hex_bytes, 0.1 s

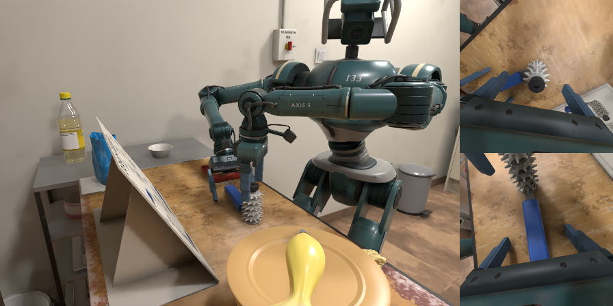R 13 398 800, 21 77 -61, -94 0 -33, 110. L 56 314 676, 0 100 0, -34 0 -94, 110. Base. Camera 414, 0 32 95, 100 0 0

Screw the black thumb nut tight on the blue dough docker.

8088007F68008008000008008007F3800800800000800800800
